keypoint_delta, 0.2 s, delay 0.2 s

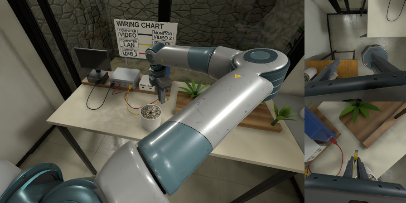R 50 503 545, 13 99 6, 44 0 -90, 13. L -689 310 423, 0 100 0, 100 0 -9, 128. Base. Camera 1397, 0 69 73, 100 0 0

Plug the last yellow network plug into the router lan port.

R448492546482501496489501536 L500500500500500500500500500 B500500500
